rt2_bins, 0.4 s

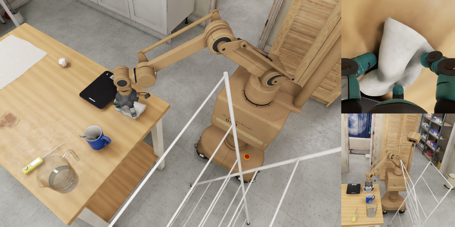R 494 -499 886, 0 0 -100, 100 2 0, 78, tips 0 -49 120, 43 25 119, -43 25 119. Camera 936 63 1855, -45 -32 -84, -57 82 0

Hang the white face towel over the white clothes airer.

0 129 128 155 128 128 128 105 128 128 128 128 128 128 128 128 128
